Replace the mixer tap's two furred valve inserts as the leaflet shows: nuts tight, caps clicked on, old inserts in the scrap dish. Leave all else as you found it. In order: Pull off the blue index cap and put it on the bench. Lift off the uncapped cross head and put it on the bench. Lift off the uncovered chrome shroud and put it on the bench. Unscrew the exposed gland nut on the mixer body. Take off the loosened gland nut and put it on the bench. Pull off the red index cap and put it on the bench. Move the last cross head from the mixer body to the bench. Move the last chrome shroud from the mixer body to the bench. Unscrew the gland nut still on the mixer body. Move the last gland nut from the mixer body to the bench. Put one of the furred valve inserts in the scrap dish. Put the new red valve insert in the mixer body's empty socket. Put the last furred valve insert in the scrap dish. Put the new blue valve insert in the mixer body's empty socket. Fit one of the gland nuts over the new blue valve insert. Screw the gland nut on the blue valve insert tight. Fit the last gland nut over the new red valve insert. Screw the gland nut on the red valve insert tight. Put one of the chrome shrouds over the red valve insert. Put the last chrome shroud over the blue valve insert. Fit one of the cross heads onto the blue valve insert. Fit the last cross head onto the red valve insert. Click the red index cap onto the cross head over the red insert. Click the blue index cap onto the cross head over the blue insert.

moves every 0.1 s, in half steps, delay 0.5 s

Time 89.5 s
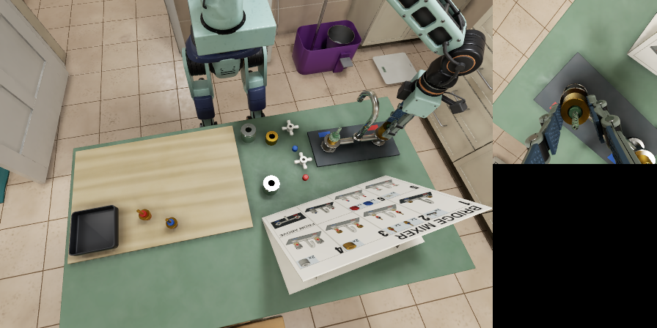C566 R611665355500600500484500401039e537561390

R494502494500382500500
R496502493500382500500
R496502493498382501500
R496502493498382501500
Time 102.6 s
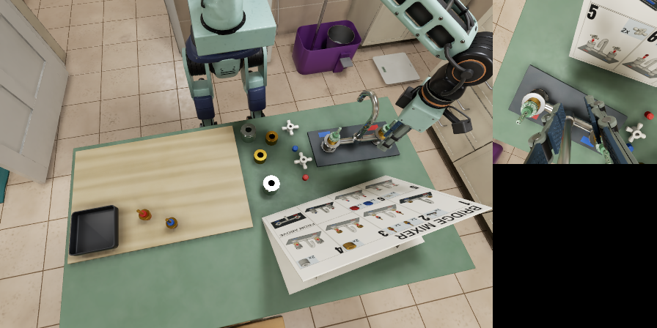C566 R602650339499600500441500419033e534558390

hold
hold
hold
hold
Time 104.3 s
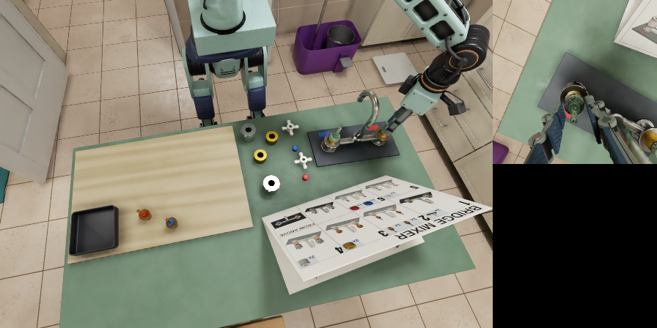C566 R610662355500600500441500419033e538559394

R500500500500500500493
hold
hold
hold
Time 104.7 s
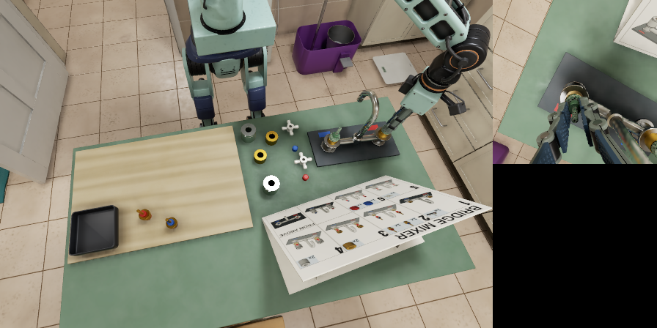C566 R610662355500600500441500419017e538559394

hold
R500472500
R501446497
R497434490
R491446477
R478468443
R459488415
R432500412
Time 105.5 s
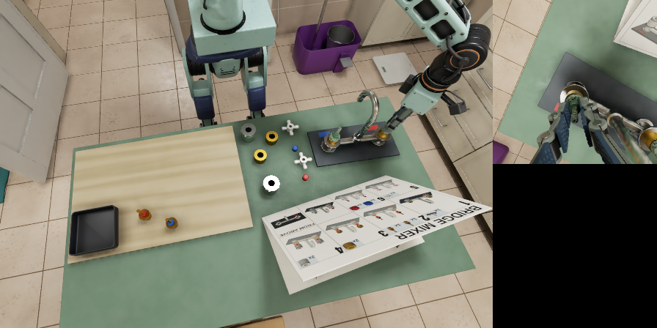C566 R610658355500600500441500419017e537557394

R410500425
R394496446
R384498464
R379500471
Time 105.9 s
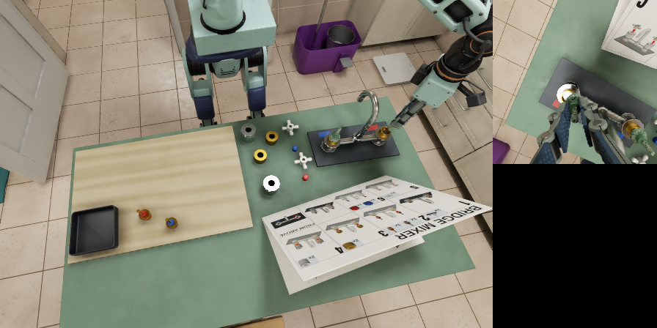C566 R607649346500600500441500419017e534557391

R380500473
R379500471
R379500471
R379498471e433476497
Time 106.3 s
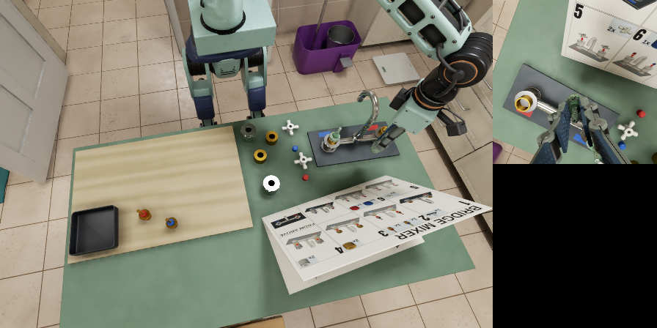C566 R586649331500600500441500419017e521550386

R376498470
R376500470
R379500471
R379500471
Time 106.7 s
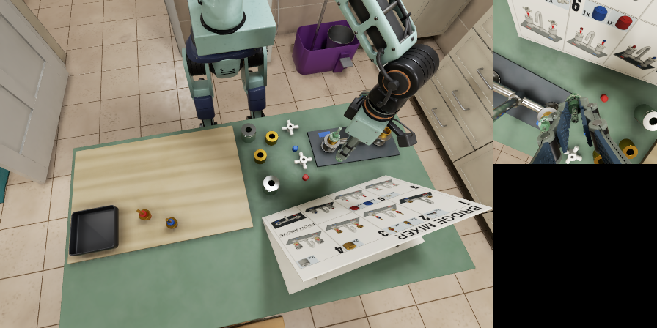C566 R560649325500600500441500419017e506542387

R376500470
R376500470
R376500470
R382500472
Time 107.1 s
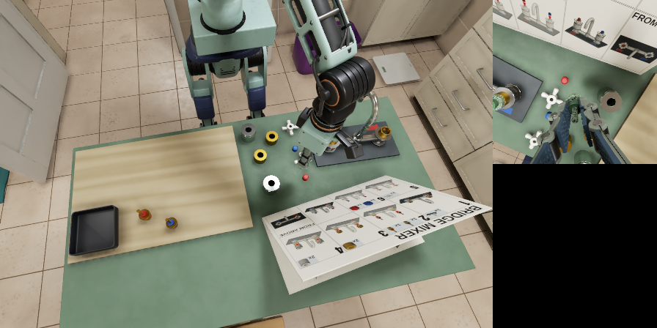C566 R533649318501600500441500419017e493538386

R382500472
R379500471
R374500471
R377498472
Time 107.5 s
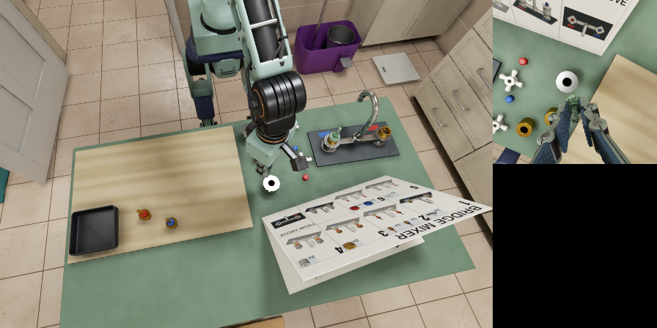C566 R506649312501600500441501419017e481537386

R379500471
R379500471
R379500471
R381500470
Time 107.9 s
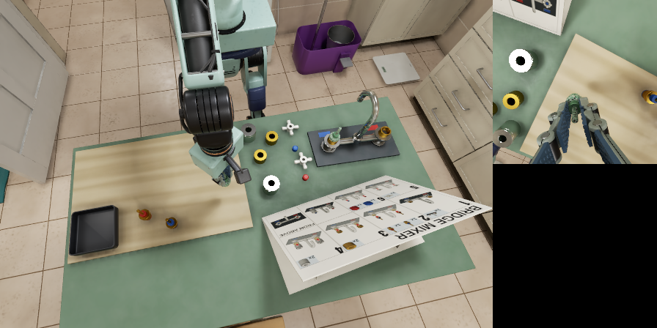C566 R480649305500600500441501419017e471540383

R376500470
R379500471
R387504473
R413526479
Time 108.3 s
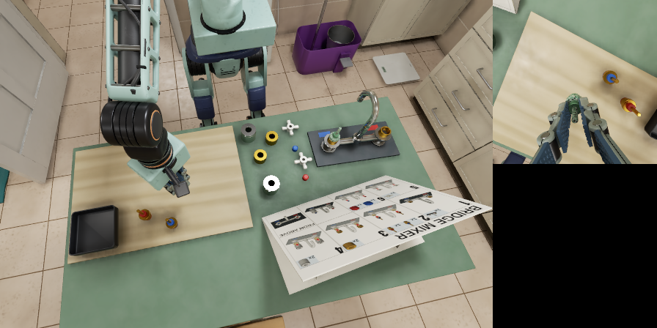C566 R453649299501600501441501419017e460547379

R438546485
R463556489
R475552494
R486532496
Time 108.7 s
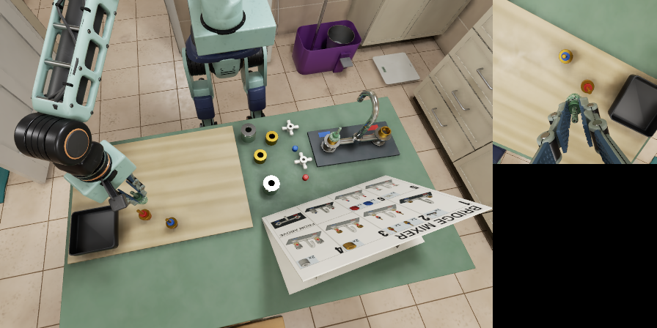C566 R427649292501600501441501419017e448559374

R496510498
hold
hold
hold
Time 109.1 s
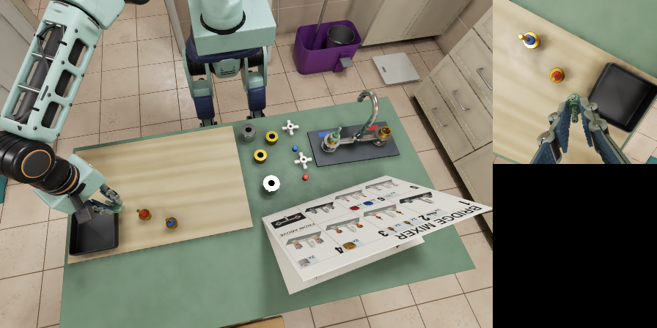C566 R415659289501600501441501419017e443570370

hold
B500498500
B500491500
R498500501 B500482500
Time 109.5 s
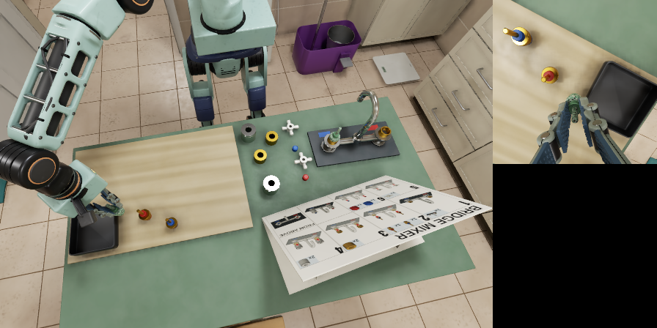C566 R414661289500600500441500419017e443571369

B500476500
B500475500
B500479500
B500486500
hold
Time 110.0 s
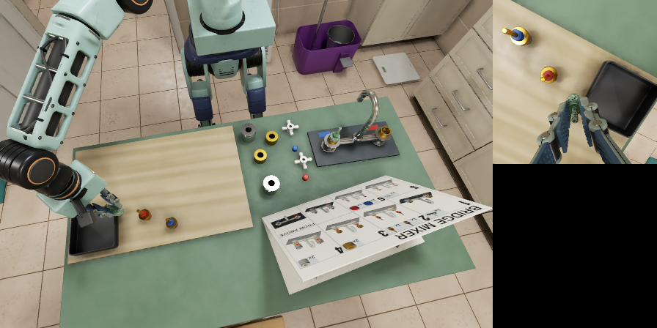C566 R412661288500600500441500419017e440571369

hold
hold
hold
hold
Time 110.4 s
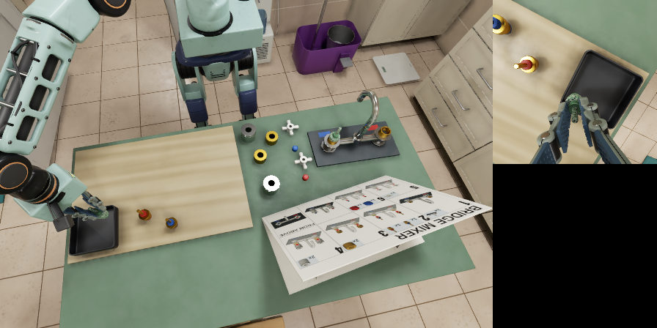C566 R402661287500600500441500419017e430571367

hold
hold
R494514494
R490528487
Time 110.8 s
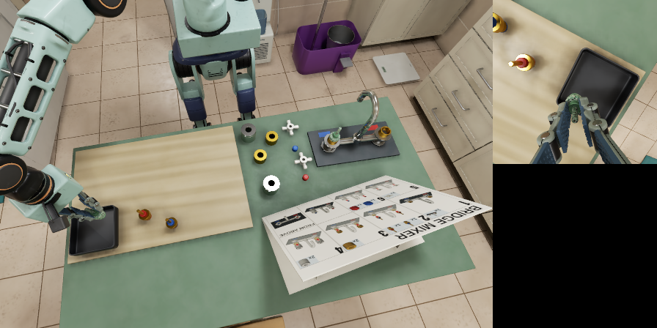C566 R401661286500600500441500419017e431571367

R491542489
R497542495
R500532500
R500518500498500501515
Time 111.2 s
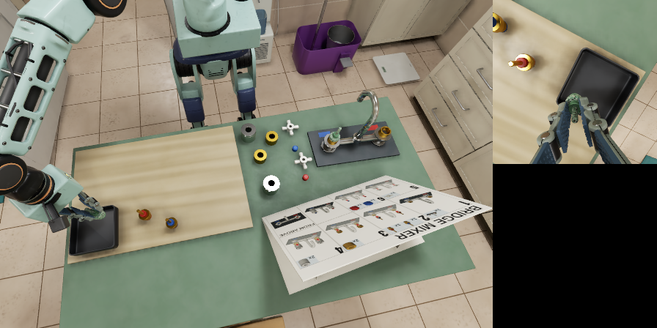C566 R401662286500600500441500419017e430572366

R500506500500500500513
hold
hold
hold
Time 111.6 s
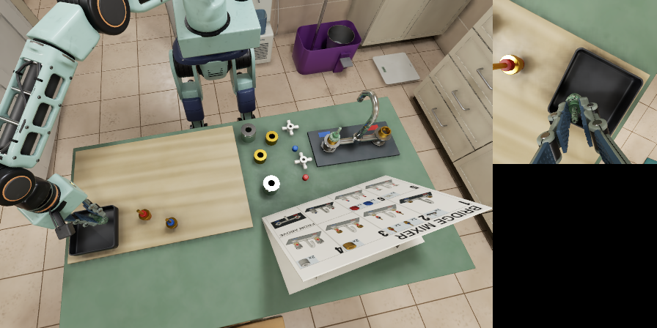C566 R400671285500600500441500419017e429578364

hold
hold
hold
R500502500
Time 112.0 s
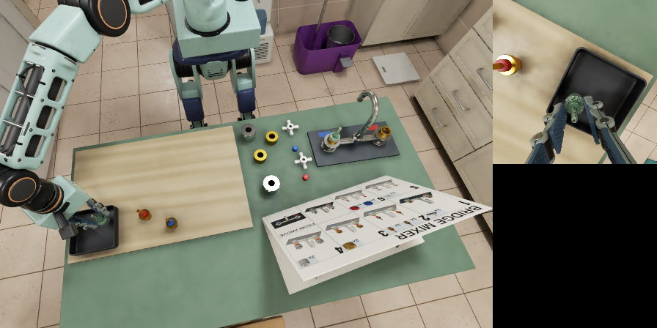C566 R400671285500600500441500419030e429579364

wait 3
R500472500
R500442500500500500503
R503422501
R514426504
R542454505
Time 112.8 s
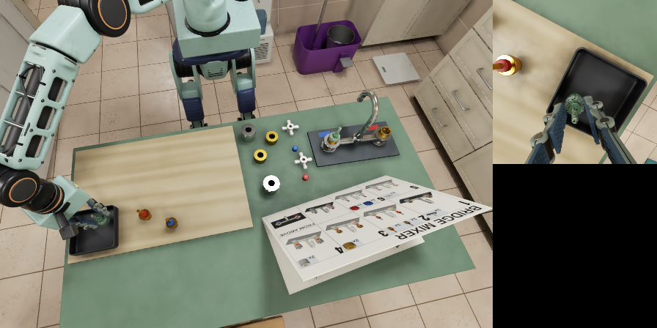C566 R400672285500600500441500419030e429579364

R575486509
R601508515
R611514516
R596512513
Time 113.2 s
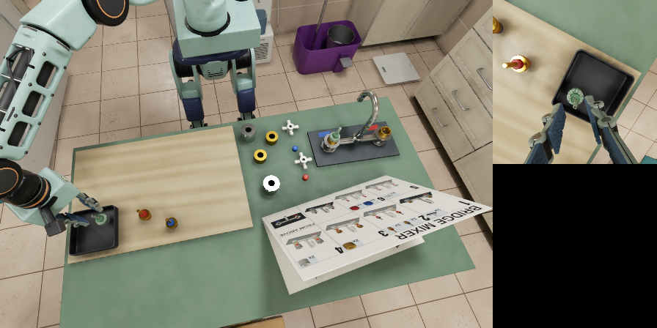C566 R401657285500600500441500419033e431572366

R571508510
R535506505
R511502503
hold
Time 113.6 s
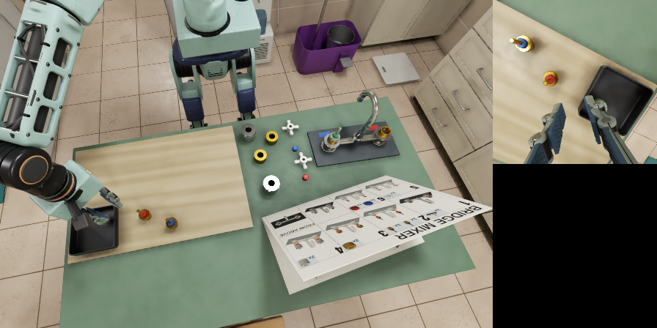C566 R421657288500600500441500419033e440559369

hold
R494518497
R489538493
R490554494
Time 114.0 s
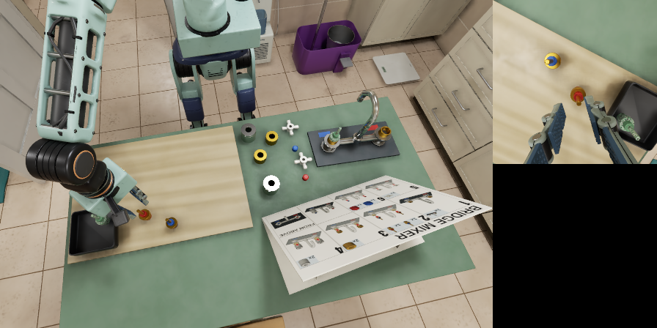C566 R431658289500600500441500419033e444556370

R496558498
R500548500
R500528500
R500512500
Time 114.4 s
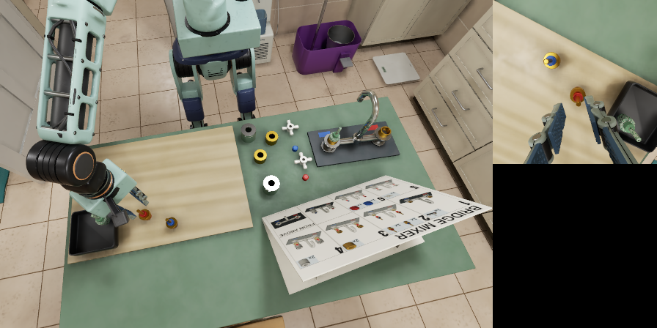C566 R429662289500600501441501419033e443559368

hold
hold
R500500500498500501476
hold
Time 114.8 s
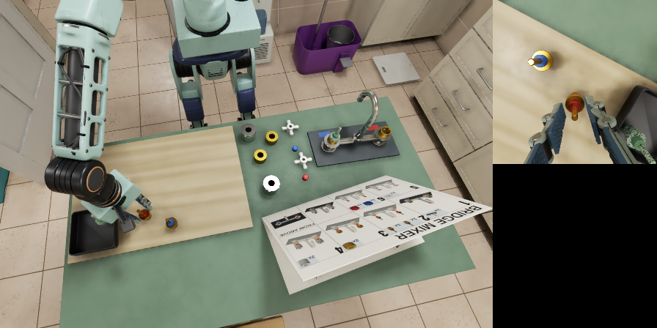C566 R429672288500600501441501419033e442563366

R500498500500500500500
hold
R500500500
hold
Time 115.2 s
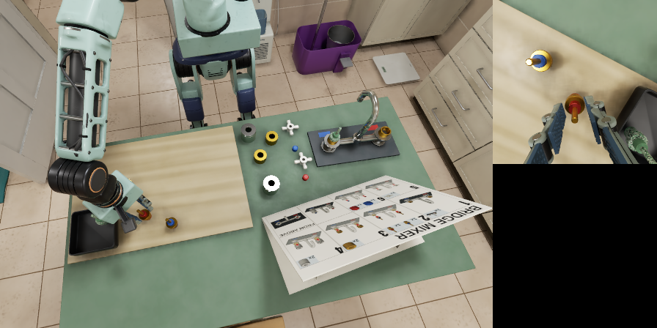C566 R429673288500600500441500419030e442563366

hold
hold
R503474501
R505450501
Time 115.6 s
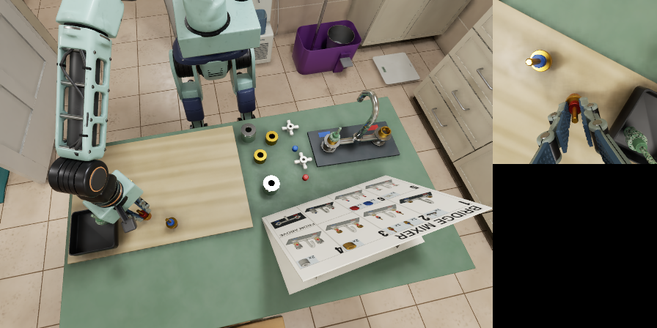C566 R429673288500600500441500419017e442563366

R526444508
R552454514
R584464521
R608474527
R618484531
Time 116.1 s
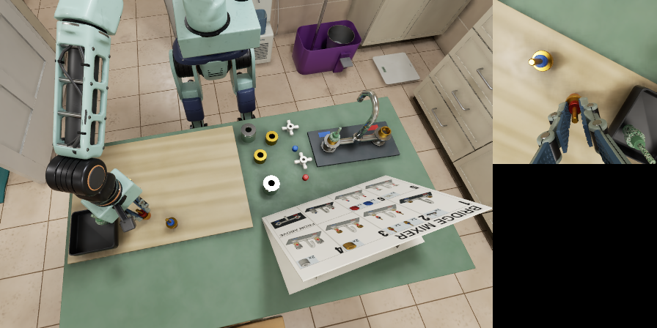C566 R429667288500600500441500419016e443560367

R618490531
R618494531
R618494531
R618496531
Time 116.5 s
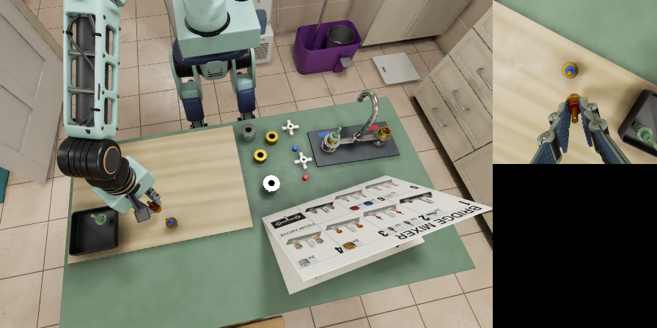C566 R446659293500600499441499419016e451550372

R620494532
R618494531
R618494531
R620494532
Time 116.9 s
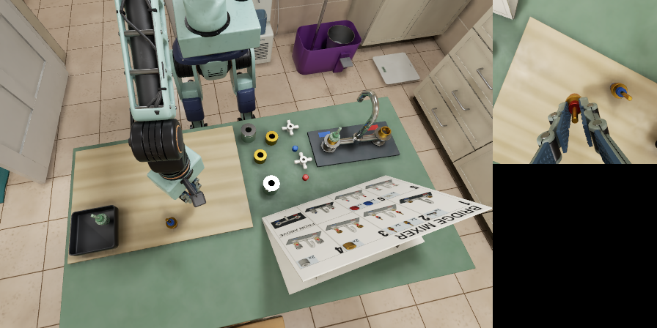C566 R472658300500600500441500419016e463544376

R618496531
R616494532
R618494531
R619494530
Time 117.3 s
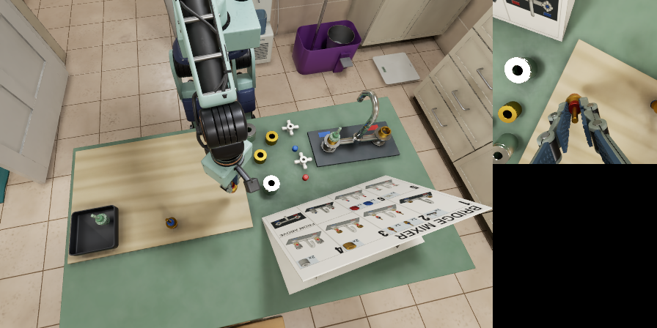C566 R498656307500600500441500419016e474541379

R619496530501500497500
R618494531
R618494531
R618494531
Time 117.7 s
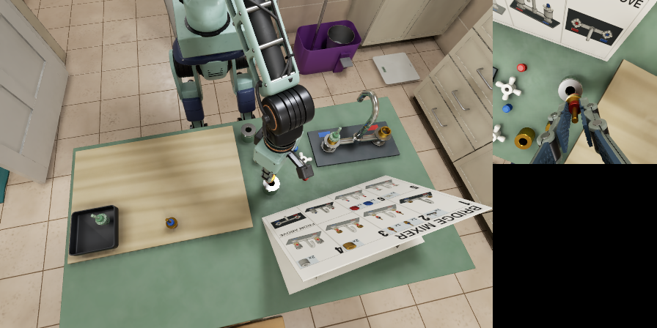C566 R523655314499600500441500419016e486542381

R618496531
R618494531
R618494531
R618494531
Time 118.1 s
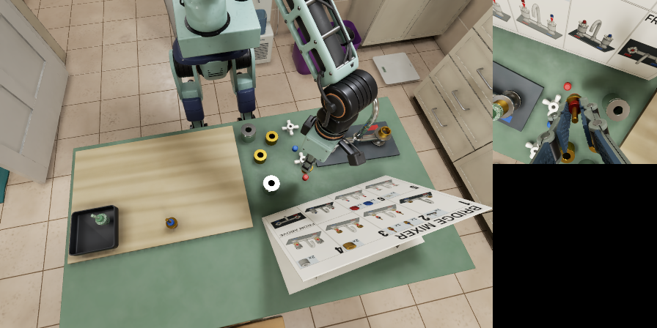C566 R549654321500600500441500419016e499546382

R619496533
R615496539
R608496550
R588494571
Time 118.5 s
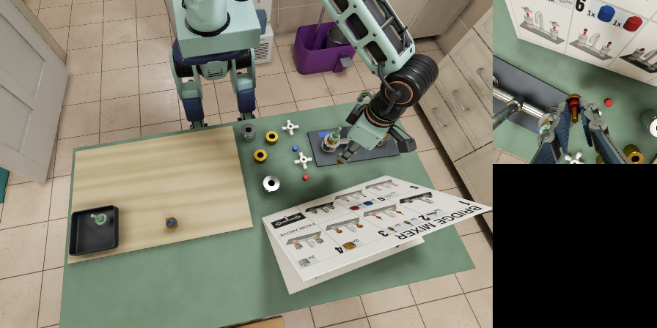C566 R575653328500600500441500419016e513554383

R566494589
R541494582
R525496562
R510498529
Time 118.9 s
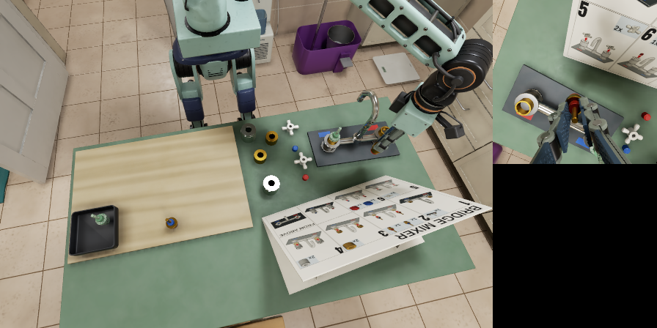C566 R600652337500600501441500419016e529568386

hold
R500498500
hold
R500502500
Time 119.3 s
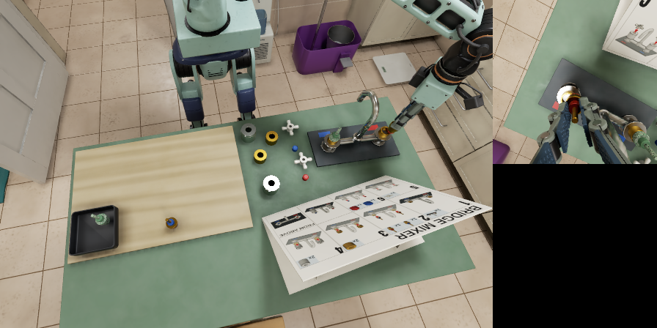C566 R610651354500600499441500419016e533566395

R498522501
R497540502
R497540502
R498532501
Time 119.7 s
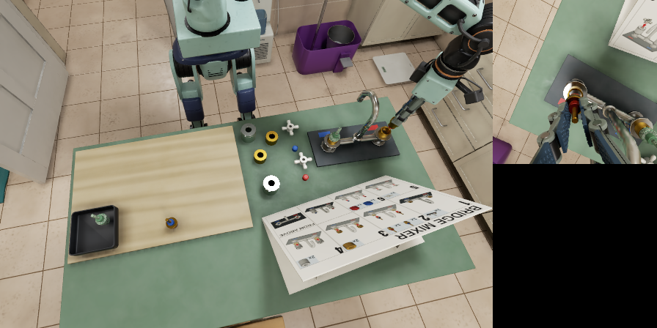C566 R611651355500600500441500419016e533565395

R500530500
R502526499
R500516500
hold
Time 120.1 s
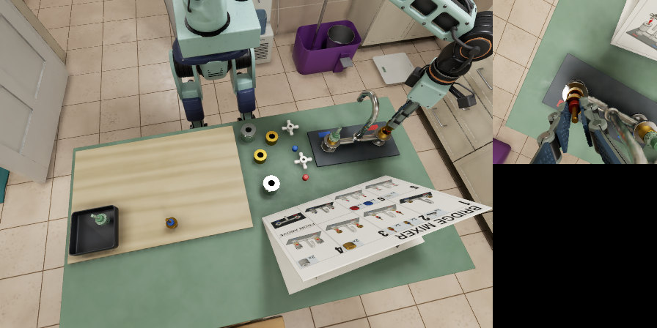C566 R610657355500600500441500419016e534567394

R500502500
hold
R500502500500500500515
R500502500500500500513
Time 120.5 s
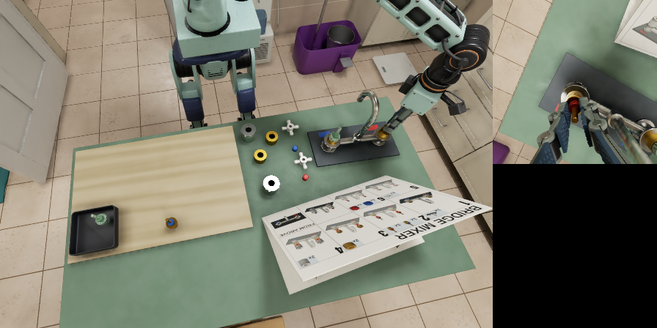C566 R610662355500600500441500419016e535568394

hold
hold
hold
hold
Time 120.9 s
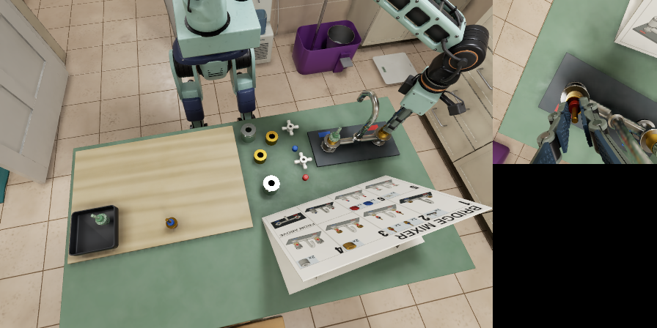C566 R610662355501600500441500419017e535568394

R500476500
R500452500500500500503
R500428500
R498422497
R492442479
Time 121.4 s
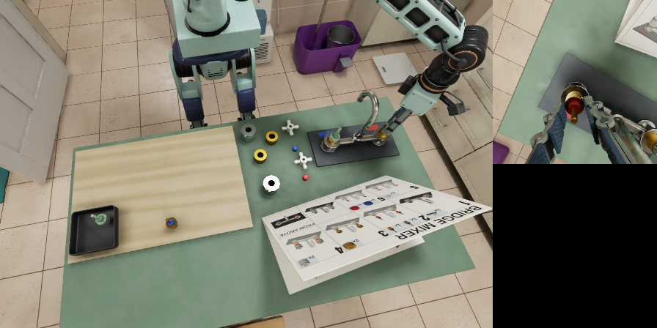C566 R610663355500600500441500419030e535568394

R484474456
R468498429
R451506413
R430506423
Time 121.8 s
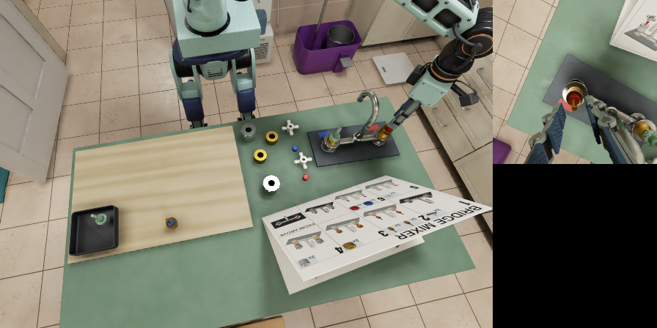C566 R610649355501600500441500419033e533564395

R409508444
R399506478
R395506510
R402506543e427412526
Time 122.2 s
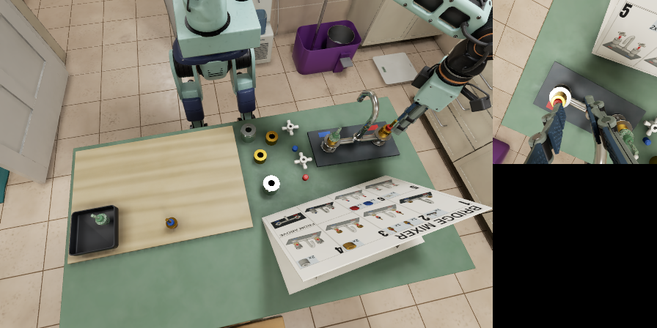C566 R604646341500600500441501419033e530567389

R417506565e440422535
R441506562e457444534
R462504546
R482504524
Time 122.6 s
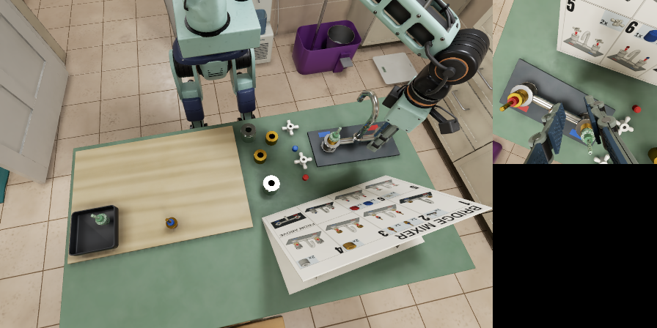C566 R583648335501600500441501419033e516552387

R493502508
hold
hold
R503532501
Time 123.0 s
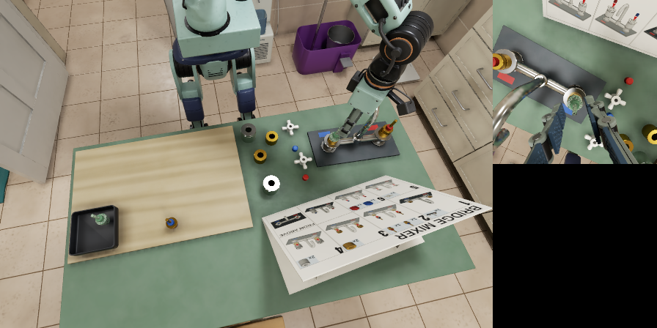C566 R569649347501600499441500419033e505539394

R503562501
R501566502
R501548502
R500526500
